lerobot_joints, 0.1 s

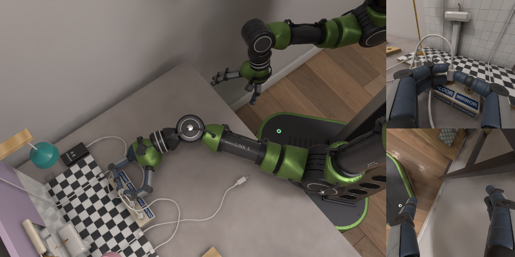R joints -23 -15 118 19 -110 30, 375 -61 677, 43 18 -88, 90 -14 41, 126, tips 0 -75 146, 12 74 147, -12 74 147. L joints -7 1 93 -76 -40 171, 603 361 823, 30 94 -13, 95 -31 0, 8, tips 0 13 129, 12 -12 130, -12 -13 131. Torso joints 496. Camera 379 499 1684, 9 -37 -92, -98 -20 -2
{"right_j1.pos": -23.0, "right_j2.pos": -14.8, "right_j3.pos": 117.5, "right_j4.pos": 18.8, "right_j5.pos": -110.0, "right_j6.pos": 29.7, "right_grip.pos": 100, "right_thumb_x.pos": 0.0, "right_thumb_y.pos": -74.8, "right_thumb_z.pos": 145.6, "right_index_x.pos": 11.5, "right_index_y.pos": 73.6, "right_index_z.pos": 146.7, "right_middle_x.pos": -11.5, "right_middle_y.pos": 73.6, "right_middle_z.pos": 146.7, "left_j1.pos": -7.2, "left_j2.pos": 1.2, "left_j3.pos": 93.1, "left_j4.pos": -76.3, "left_j5.pos": -40.4, "left_j6.pos": 171.5, "left_grip.pos": 6, "left_thumb_x.pos": 0.0, "left_thumb_y.pos": 12.8, "left_thumb_z.pos": 128.7, "left_index_x.pos": 11.5, "left_index_y.pos": -12.1, "left_index_z.pos": 130.5, "left_middle_x.pos": -11.5, "left_middle_y.pos": -12.5, "left_middle_z.pos": 131.0, "t1.pos": 495.5}

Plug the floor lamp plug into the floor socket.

{"right_j1.pos": -23.0, "right_j2.pos": -14.7, "right_j3.pos": 117.5, "right_j4.pos": 18.8, "right_j5.pos": -110.0, "right_j6.pos": 29.8, "right_grip.pos": 100, "right_thumb_x.pos": 0.0, "right_thumb_y.pos": -74.8, "right_thumb_z.pos": 145.6, "right_index_x.pos": 11.5, "right_index_y.pos": 73.6, "right_index_z.pos": 146.8, "right_middle_x.pos": -11.5, "right_middle_y.pos": 73.6, "right_middle_z.pos": 146.8, "left_j1.pos": -7.3, "left_j2.pos": 1.0, "left_j3.pos": 92.6, "left_j4.pos": -77.0, "left_j5.pos": -40.4, "left_j6.pos": 172.5, "left_grip.pos": 0, "left_thumb_x.pos": 0.0, "left_thumb_y.pos": 10.7, "left_thumb_z.pos": 127.6, "left_index_x.pos": 11.5, "left_index_y.pos": -9.3, "left_index_z.pos": 129.5, "left_middle_x.pos": -11.5, "left_middle_y.pos": -9.6, "left_middle_z.pos": 129.7, "t1.pos": 495.3}
